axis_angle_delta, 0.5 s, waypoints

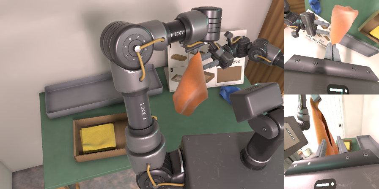R 528 25 386, -45 89 3, 89 45 0, 34. L 483 74 512, 40 -9 -91, -30 93 -22, 2. Base. Camera -242 295 1203, 61 -2 -79, -6 -100 -2

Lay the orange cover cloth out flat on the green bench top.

right position: -1.5 4.1 1.2; rotation: 0.07 -0.35 0.93 0.1
left position: 0.0 0.0 0.0; gripper: 0.5
